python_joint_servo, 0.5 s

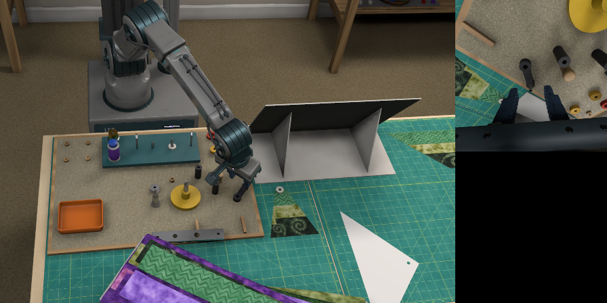R joints -9 35 22 81 4 71 72, 546 271 82, -21 22 -95, -72 -70 0, 38. Torso joints 461. Base. Camera 1443 -17 1223, -65 18 -74, 16 98 9
arm.servo_j([-0.149, 0.619, 0.384, 1.405, 0.078, 1.247, 1.250])
arm.gripper.move(0.038)
torso.move(0.461)
base.move(0.000, 0.000, 0.000)

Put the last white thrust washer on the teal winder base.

arm.servo_j([-0.358, 0.747, 0.367, 1.242, 0.068, 1.217, 1.446])
